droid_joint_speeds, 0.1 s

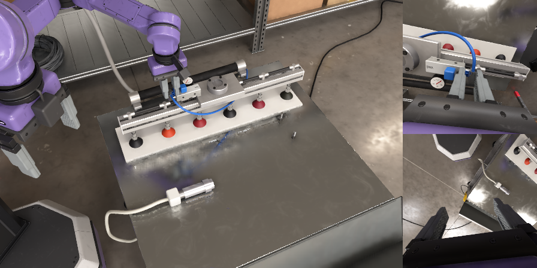R joints 142 2 72 71 104 117 -156, 420 61 1065, 0 0 -100, 0 100 0, 94. L joints 74 96 105 110 57 107 -64, 401 484 784, 0 0 -100, -70 -71 0, 21. Torso joints 580. Camera 786 -167 1535, -25 57 -79, 92 39 -1

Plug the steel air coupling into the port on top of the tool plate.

[0.00, 0.00, 0.00, 0.00, 0.00, 0.00, 0.00, 0.00, 0.00, 0.00, 0.00, 0.00, 0.00, 0.00, 0.00, 0.80, 0.000]
